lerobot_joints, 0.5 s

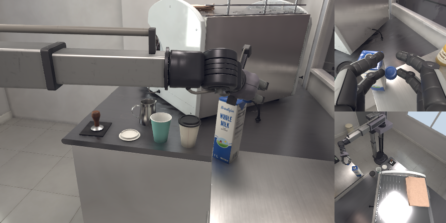R joints 82 150 191 60 -61 16, 368 -904 276, 82 -38 -44, -42 -91 0, 20, tips 18 -18 146, 18 18 147, -18 19 147, -18 -18 147. Torso joints 964. Camera -329 -797 519, 89 15 -42, 18 -98 2
{"j1.pos": 81.8, "j2.pos": 149.6, "j3.pos": 190.9, "j4.pos": 59.8, "j5.pos": -60.7, "j6.pos": 15.7, "grip.pos": 16, "thumb_x.pos": 18.4, "thumb_y.pos": -17.9, "thumb_z.pos": 146.5, "index_x.pos": 18.4, "index_y.pos": 17.9, "index_z.pos": 146.6, "middle_x.pos": -18.4, "middle_y.pos": 19.4, "middle_z.pos": 146.9, "ring_x.pos": -18.4, "ring_y.pos": -18.4, "ring_z.pos": 146.6, "t1.pos": 964.2}

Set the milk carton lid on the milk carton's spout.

{"j1.pos": 80.5, "j2.pos": 202.4, "j3.pos": 242.7, "j4.pos": 63.6, "j5.pos": -88.1, "j6.pos": 0.6, "grip.pos": 16, "thumb_x.pos": 18.4, "thumb_y.pos": -18.1, "thumb_z.pos": 146.5, "index_x.pos": 18.4, "index_y.pos": 18.4, "index_z.pos": 146.8, "middle_x.pos": -18.4, "middle_y.pos": 4.5, "middle_z.pos": 141.9, "ring_x.pos": -18.4, "ring_y.pos": -5.5, "ring_z.pos": 141.7, "t1.pos": 964.2}
